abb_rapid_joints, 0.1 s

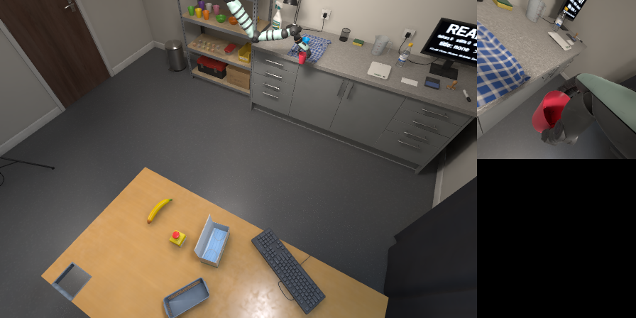R joints -16 31 82 0 -76 0, 624 197 179, 0 0 -100, 96 28 0, 66, tips 15 6 124, 24 87 125, 5 88 125, -14 82 122, -35 82 110. Torso joints 401. Base. Camera 1242 -1837 1442, -32 50 -80, 85 53 0
MoveAbsJ [-16.2,31.4,81.5,0.0,-76.1,0.0], vmax, fine, tool0;
g_MoveTo 66.0;
Set_thumb [15.3,6.3,124.0];
Set_index [24.1,86.8,125.4];
Set_middle [5.0,87.8,125.1];
Set_ring [-13.9,81.8,121.6];
Set_little [-35.4,82.0,109.6];
Set_torso [401.3];
Set_base [0.0,0.0,0.0];

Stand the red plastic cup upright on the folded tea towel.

MoveAbsJ [-16.2,31.3,81.6,0.0,-76.2,-0.1], vmax, fine, tool0;
g_MoveTo 51.2;
Set_thumb [15.8,12.1,124.1];
Set_index [24.2,84.0,125.5];
Set_middle [5.0,84.1,124.5];
Set_ring [-14.1,81.6,121.6];
Set_little [-35.2,82.8,109.7];
Set_base [12.7,49.6,0.0];
